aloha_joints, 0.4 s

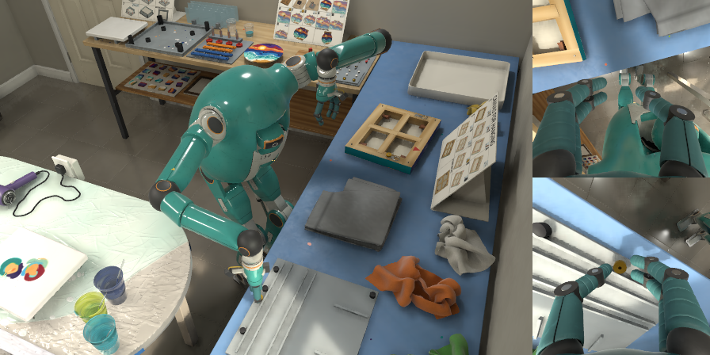R joints 69 87 -51 85 -88 83 56, 506 -475 839, 0 0 -100, -77 63 0, 26, tips 0 -22 146, 12 21 147, -12 21 147. L joints 122 71 -57 136 -56 97 7, 293 137 1052, 0 1 -100, -1 -100 -1, 40, tips 0 29 146, 12 -28 147, -12 -28 147. Torso joints 414. Base. Camera 1131 -986 2027, -54 51 -67, 73 68 -7
[2.130, 1.236, -0.997, 2.376, -0.981, 1.689, 0.126, 0.32, 0.000, 0.029, 0.146, 0.012, -0.028, 0.147, -0.012, -0.028, 0.147, 1.203, 1.515, -0.887, 1.491, -1.541, 1.443, 0.972, 0.20, 0.000, -0.022, 0.146, 0.012, 0.021, 0.147, -0.012, 0.021, 0.147, 0.414, 0.000, 0.000, 0.000]

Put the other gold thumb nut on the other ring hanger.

[2.129, 1.236, -0.998, 2.374, -0.982, 1.690, 0.125, 0.32, 0.000, 0.029, 0.146, 0.012, -0.028, 0.147, -0.012, -0.028, 0.147, 1.182, 1.499, -0.896, 1.484, -1.555, 1.412, 0.962, 0.20, 0.000, -0.022, 0.146, 0.012, 0.021, 0.147, -0.012, 0.021, 0.147, 0.414, 0.000, 0.000, 0.001]
